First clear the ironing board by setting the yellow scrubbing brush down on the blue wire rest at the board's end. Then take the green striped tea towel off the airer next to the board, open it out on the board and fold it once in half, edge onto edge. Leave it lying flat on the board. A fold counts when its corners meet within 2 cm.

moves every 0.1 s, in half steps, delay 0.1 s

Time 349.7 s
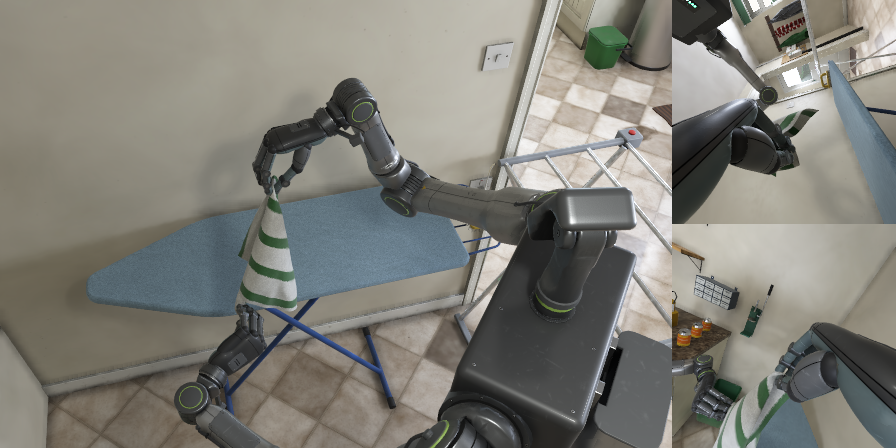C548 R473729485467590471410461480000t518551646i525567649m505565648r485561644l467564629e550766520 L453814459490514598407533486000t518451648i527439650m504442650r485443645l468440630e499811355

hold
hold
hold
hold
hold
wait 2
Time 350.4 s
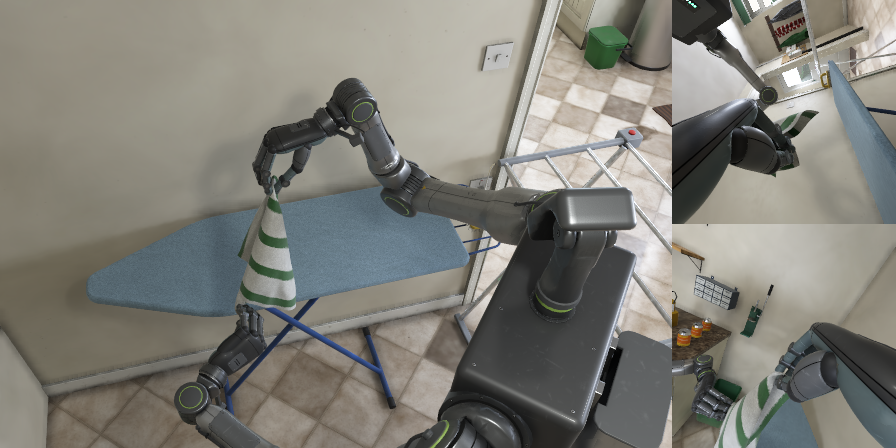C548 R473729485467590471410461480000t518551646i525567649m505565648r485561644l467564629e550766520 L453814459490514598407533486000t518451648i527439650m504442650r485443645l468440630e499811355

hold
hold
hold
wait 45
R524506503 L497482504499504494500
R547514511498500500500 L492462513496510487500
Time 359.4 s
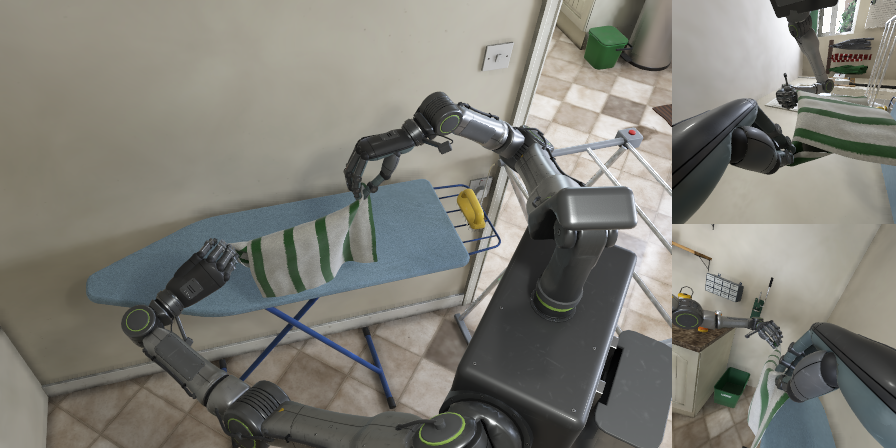C548 R521747499468589467409461486000t518551646i525567649m505565648r485561644l467564629e627757548 L445776475530527592427568504000t517451648i527439650m504442650r485443645l468440630e472777378

hold
hold
hold
L503498496
R503502496 L503504496
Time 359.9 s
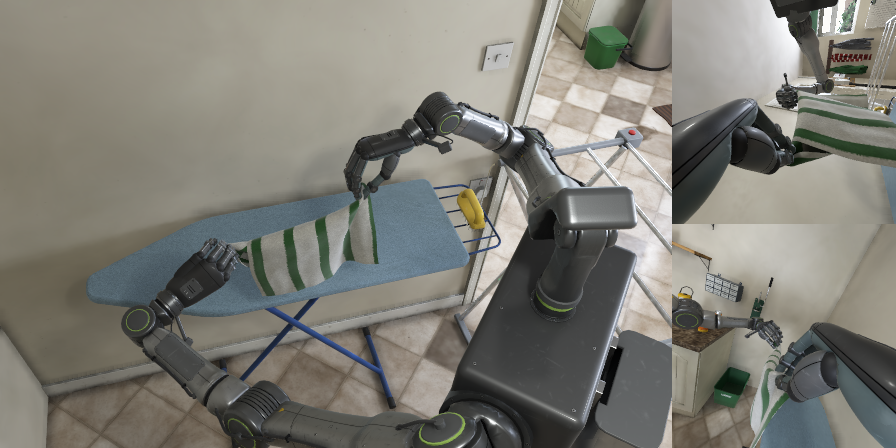C548 R520747499468589467409461486000t518551646i525567649m505565648r485561644l467564629e627757548 L445776475530527592427568504000t517451648i527439650m504442650r485443645l468440630e472777378

R503512496e492522497 L503512496e495504507
R503526496e492536499 L503526496e495520507
R501540496e490552499 L503538496e495536505
R500552498e492562497 L503552496e495542505
R500562498e495572493 L501562496e497544508
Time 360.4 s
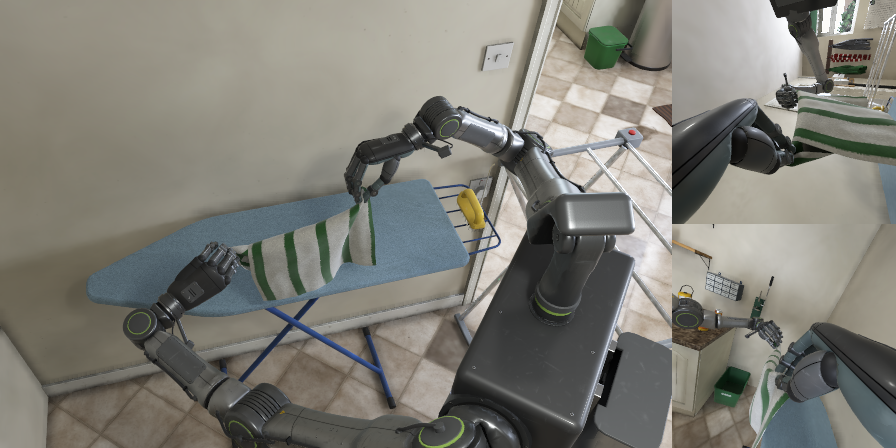C548 R521751499468589467409461486000t518551646i525567649m505565648r485561644l467564629e627761548 L445780475530527592427568504000t517451648i527439650m504442650r485443645l468440630e472781378

R501564496e495574493 L503564496e497544508
R503558496e495568495 L503558496e497544508
R503554496e492564497 L503552496e495544505
R503552496e494562499 L503552496e495546505
R503554496e492564497 L503554496e495546505
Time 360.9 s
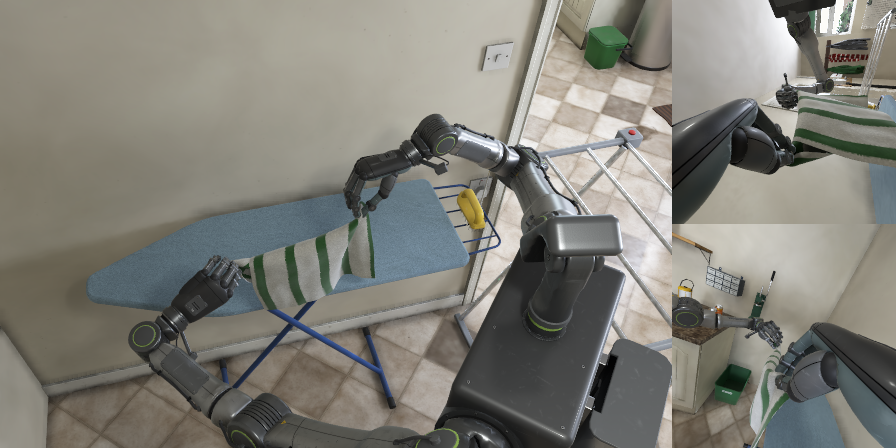C548 R520763499468589467409461486000t518551646i525567649m505565648r485561644l467564629e627773548 L445792475530527592427568504000t517451648i527439650m504442650r485443645l468440630e472791378

R501552496e492562499 L503552496e495546505
R501550496e492560499 L503550496e495546505
R501552496e492562499 L503550494e495546505
R503550496e492560499 L501550494e495546505
R503552496e494562499 L501552494e495546505
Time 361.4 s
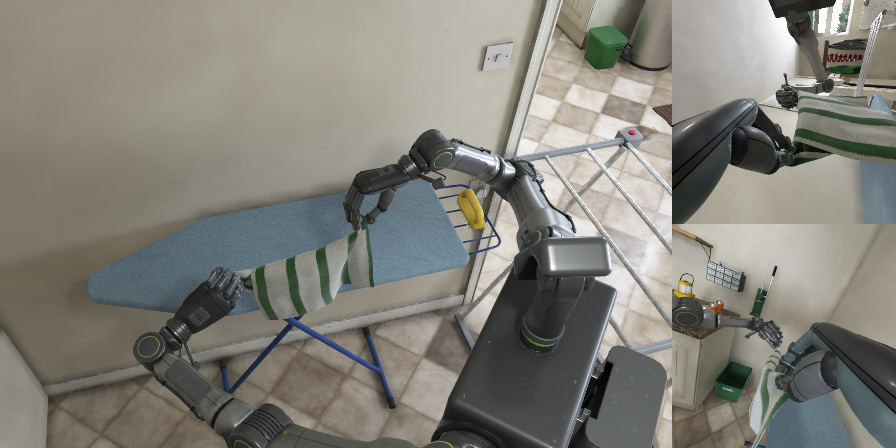C548 R520775499468589467409461486000t518551646i525567649m505565648r485561644l467564629e627787548 L445804475530527592427568504000t517451648i527439650m504442650r485443645l468440630e472805378

R502552498e494562499 L501552496e495546505
R500552498e492562499 L503552496e497546506
R500552498e492562497 L503552496e497546506
R501552496e492562497 L503552496e497544506
R503550496e492560499 L503550496e497544506
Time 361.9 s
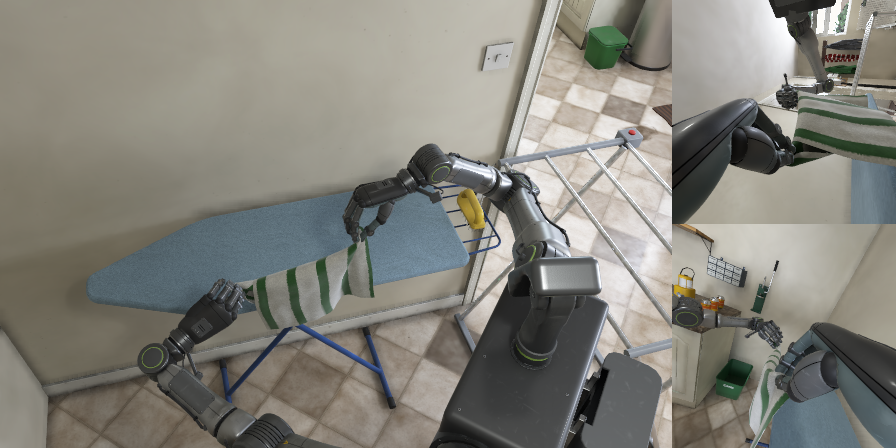C548 R520785499468589467409461486000t518551646i525567649m505565648r485561644l467564629e627795548 L445814475530527592427568504000t517451648i527439650m504442650r485443645l468440630e472813378

R503552496e494560499 L503550496e497544506
R503550496e494560499 L503550496e495544505
R503546496e492556499 L503546496e495544505
R501538496e492550503 L503540496e495544505
R500526498e490538503 L503526496e495534503
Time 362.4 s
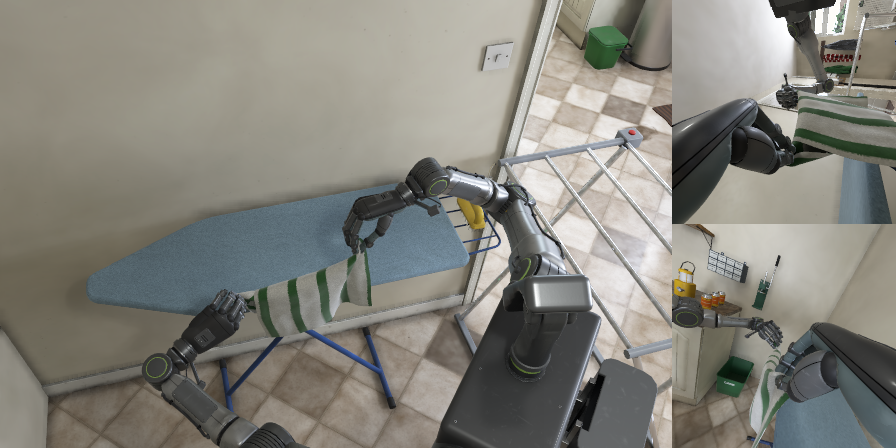C548 R521796499468589467409461486000t518551646i525567649m505565648r485561644l467564629e627806548 L445825475530527592427568504000t517451648i527439650m504442650r485443645l468440630e472824378

R500514498 L501514496e495518503
hold
R503500496
hold
hold
